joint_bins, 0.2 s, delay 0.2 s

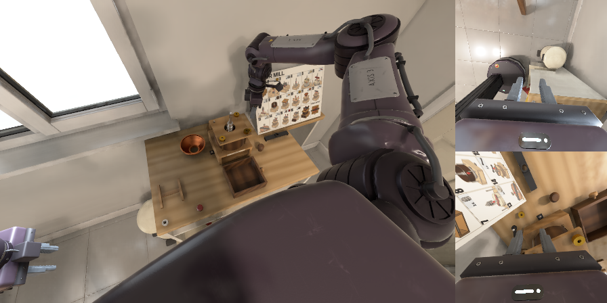R joints 106 53 -130 69 -67 19 52, 538 -449 177, 0 1 -100, -81 58 1, 35. L joints 120 79 -127 124 -81 0 33, 365 339 212, 1 0 -100, 98 -17 1, 35. Torso joints 865. Base. Head -33 56. Camera 115 -39 714, 47 -30 -83, -54 -84 0

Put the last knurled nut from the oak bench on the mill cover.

101 116 138 100 137 130 98 82 127 128 127 128 129 127 128 80 130 128 128 128 128 128
